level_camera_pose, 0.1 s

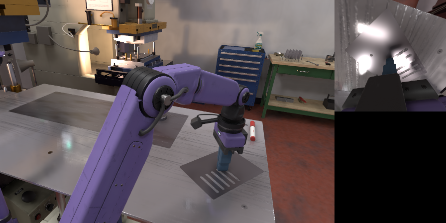R 174 395 495, 0 100 0, 11 0 -99, 0. Camera 408, 2 42 91, 100 -4 0
R543599374500600500511500401000

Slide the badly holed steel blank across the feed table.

R544599371500600500511500401000
